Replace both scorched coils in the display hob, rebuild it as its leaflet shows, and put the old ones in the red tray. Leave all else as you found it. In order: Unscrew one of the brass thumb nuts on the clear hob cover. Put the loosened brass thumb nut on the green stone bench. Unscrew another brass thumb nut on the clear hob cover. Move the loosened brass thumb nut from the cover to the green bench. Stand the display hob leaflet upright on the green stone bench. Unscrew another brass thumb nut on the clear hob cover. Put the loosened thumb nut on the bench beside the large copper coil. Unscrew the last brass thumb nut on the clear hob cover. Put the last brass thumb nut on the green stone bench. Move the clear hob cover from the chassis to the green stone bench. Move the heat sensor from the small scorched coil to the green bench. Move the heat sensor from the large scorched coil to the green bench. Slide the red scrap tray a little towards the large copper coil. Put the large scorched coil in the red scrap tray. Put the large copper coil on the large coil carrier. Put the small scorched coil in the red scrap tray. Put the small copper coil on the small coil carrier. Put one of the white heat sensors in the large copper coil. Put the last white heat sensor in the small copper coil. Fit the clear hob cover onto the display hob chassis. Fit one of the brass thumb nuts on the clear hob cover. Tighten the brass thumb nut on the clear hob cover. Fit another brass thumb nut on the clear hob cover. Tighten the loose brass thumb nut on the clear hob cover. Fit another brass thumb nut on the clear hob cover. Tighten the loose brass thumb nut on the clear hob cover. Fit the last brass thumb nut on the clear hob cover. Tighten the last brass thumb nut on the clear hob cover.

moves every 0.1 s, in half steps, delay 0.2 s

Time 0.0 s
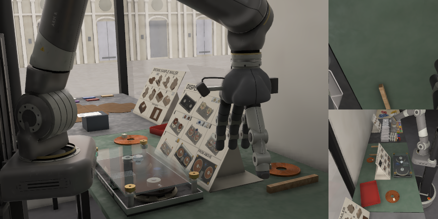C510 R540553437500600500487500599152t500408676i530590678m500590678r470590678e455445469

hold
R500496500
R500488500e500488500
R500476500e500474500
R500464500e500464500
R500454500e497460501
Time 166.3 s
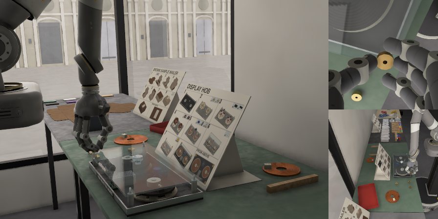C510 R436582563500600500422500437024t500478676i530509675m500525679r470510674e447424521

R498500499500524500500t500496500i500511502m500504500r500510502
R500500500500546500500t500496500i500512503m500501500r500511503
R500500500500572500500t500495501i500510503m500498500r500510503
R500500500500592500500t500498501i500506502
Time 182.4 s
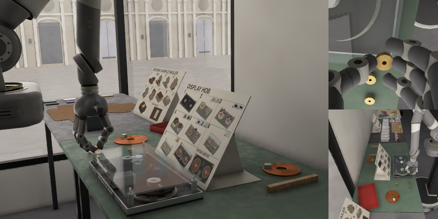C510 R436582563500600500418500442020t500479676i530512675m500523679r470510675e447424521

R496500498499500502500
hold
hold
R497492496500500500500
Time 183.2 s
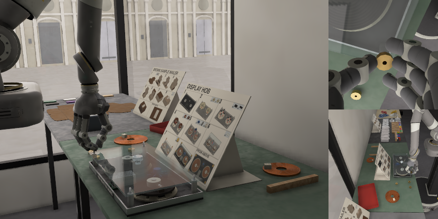C510 R435580563500600500423500437020t500480675i530512675m500523679r470510675e447423518

R488466539500534500500
R480490564500558500500
R471516586500578500500
R467528600500588500500t500511496i500500501m500482494
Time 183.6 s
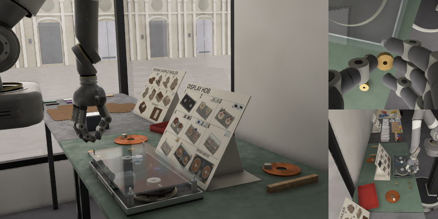C510 R433573571500600500408500460020t500480675i530512675m500524679r470510675e444421519

R466530601500590500500
R466530601500592500500
R466532601503592499500r500501501
R466532601503592499500t500510497m500483494
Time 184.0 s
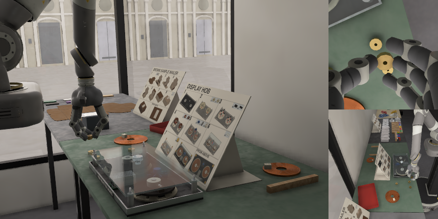C510 R426579591500600499402500519020t500480675i530512676m500524679r470510675e437430538

R467532600503590499500
R472534589501580498500i500501500
R477536574501566498500t500509497m500484494r500501500
R484540546503544499500t500508497m500486495
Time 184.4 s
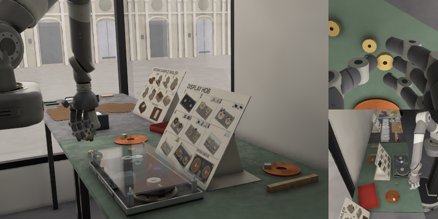C510 R419587613500600499437500578020t500480676i530512676m500523679r470511676e427442554

R495540520503520499500i500501500m500485495
R500532504502506501500
R502522501m500484494
R501512498
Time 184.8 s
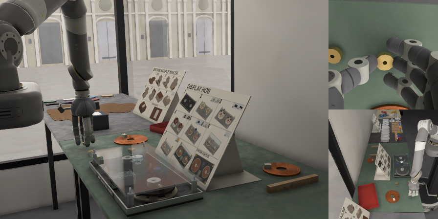C510 R416596622500600499462501592021t500479676i530513676m500523679r470512676e424450561

R501504498503500499500
Rt500510497i500499500m500484495r500499500
Rt500511497m500483495
Rt500509497m500487496
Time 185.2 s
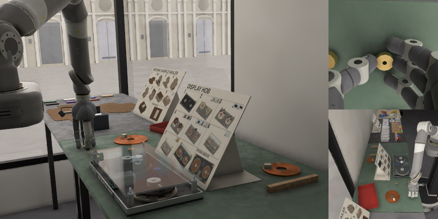C510 R416598622500600500462500592021t500479676i530513676m500523679r470512676e424451561

Rt500503499m500496499
Rt500499500i500502500m500501500r500502500
Rt500497500i500503500m500502500r500503500
Rt500496500i500505500m500503500r500505500
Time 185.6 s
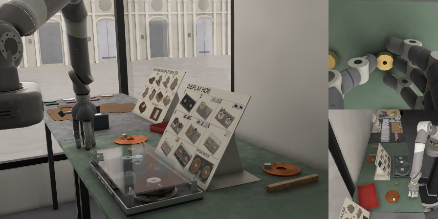C510 R416598622500600501462500592022t500478676i530513676m500524679r470512676e424451561

Rt500496500i500505500m500504500r500505500
Rt500491499i500511501m500508499r500512501
Rt500491500i500510502r500511502
Rt500491500i500508502m500506500r500509502
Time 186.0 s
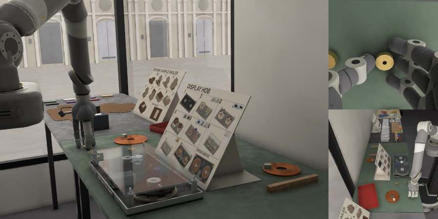C510 R416598622500600500462500592031t500474676i530520676m500528678r470519676e424451561

Rm500500501
R500498500t500496500i500502500m500496500
R500486500t500499500m500499500
R501470498t500506499i500498500m500498499r500498500
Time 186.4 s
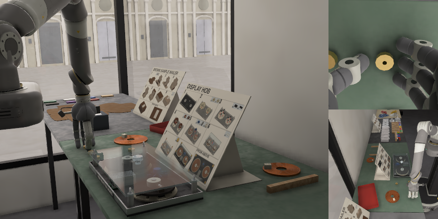C510 R416598622500600500462500592042t500465676i530527678m500531678r470527678e424451561

R503450495t500513497i500495499m500496499r500495499
R508438488t500501500i500501500m500499500r500501500
R519432469t500499501m500499500
R533432451
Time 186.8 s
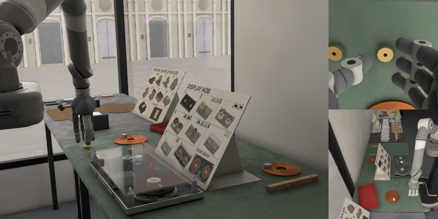C510 R417588621500600501462499592032t500473674i530525677m500528678r470525678e424443557

R541438435
R545450431
R541462440
R531470451497500501500
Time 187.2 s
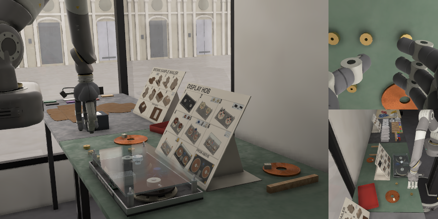C510 R426574608500600501462499592036t500469676i530528678m500529678r470528678e428430543

R522478464
R516486477
R508494488
hold
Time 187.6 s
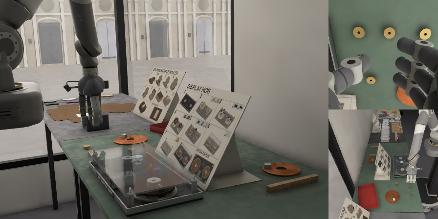C510 R431569599500600501462499592036t500469676i530528678m500529678r470528678e430424536

R500500500
hold
Rt500499500i500501501r500501500
Rt500491503i500515504m500509503r500514503
Rt500472507i500545504m500527506r500546504
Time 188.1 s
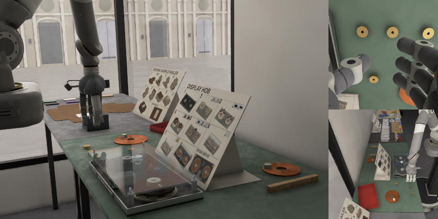C510 R431569599500600500462500592036t500469676i530528678m500529678r470528678e430424535

Rt500452504i500576490m500548503r500576490
Rt500449497i500570482m500548497r500570482
Rt500463493m500534494r500543481
Rt500481495i500517489r500520487
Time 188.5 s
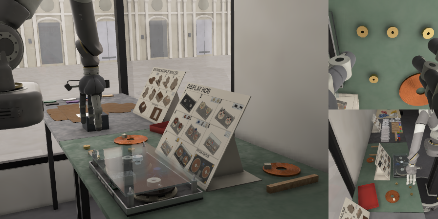C510 R431569599500600500462500592123t500427682i530600674m500574683r470600674e430424535

Rt500492497i500511491r500513490
Rt500496498i500510492
R502500496t500502499m500496500r500505496
R510500485t500510499m500488500
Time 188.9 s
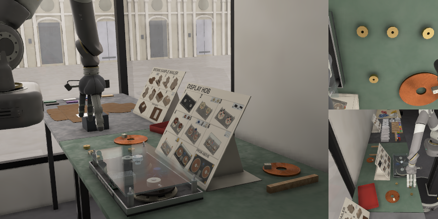C510 R431569599500600500462500592152t500409676i530623659m500590678r470624658e430424535

R519498471t500511500m500488500
R530496452t500510499m500489499
R541496438502500501500t500508500m500489500
R550496420502498501500t500507500m500489500
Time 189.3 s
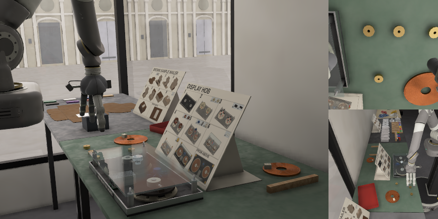C510 R436569591500600501462500592129t500422676i530625657m500574678r470624657e431422532

R557494410502498501500t500506500m500488500
R562494406t500507500m500489500
R563496404502500501500t500507500m500488500
R563496404t500508499m500488500
